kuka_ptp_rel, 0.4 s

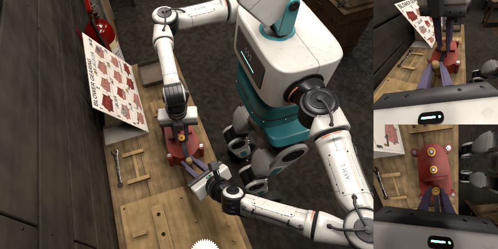R joints 94 2 -95 87 -85 85 9, 406 65 946, 0 0 -100, -97 23 0, 26. L joints 78 83 -101 121 133 -29 -70, 410 173 955, 30 -79 -53, -94 -35 0, 23. Torso joints 383. Base. Camera 459 559 1824, -8 -52 -85, -96 27 -7

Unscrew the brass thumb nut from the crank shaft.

R: PTP_REL {A1 -0.92, A2 0.06, A3 1.05, A4 0.19, A5 -1.23, A6 0.99, A7 -50.52}
R: GRIP(0.5)
L: GRIP(0.0)
